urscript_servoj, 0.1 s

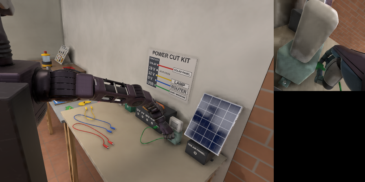R joints 58 63 -116 34 -92 67 -40, 264 -668 30, 2 -18 -98, -90 -43 6, 3, tips 10 28 89, 15 50 92, 5 38 53, -9 36 47, -18 35 43. Torso joints 783. Base. Camera -454 -297 639, 91 -19 -37, -18 -98 8
servoj([1.0137, 1.1038, -2.0191, 0.5937, -1.6042, 1.1757, -0.7018])
rq_move(244)
set_thumb([0.010, 0.028, 0.089])
set_index([0.015, 0.050, 0.092])
set_middle([0.005, 0.038, 0.053])
set_ring([-0.009, 0.036, 0.047])
set_little([-0.018, 0.035, 0.043])
set_torso([0.783])
set_base([0.000, 0.000, 0.0000])

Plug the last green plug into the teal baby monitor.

servoj([1.0366, 1.1322, -2.0294, 0.6622, -1.6309, 1.1743, -0.6637])
rq_move(255)
set_thumb([0.018, 0.050, 0.075])
set_index([0.020, 0.027, 0.075])
set_base([0.000, 0.000, 0.0001])
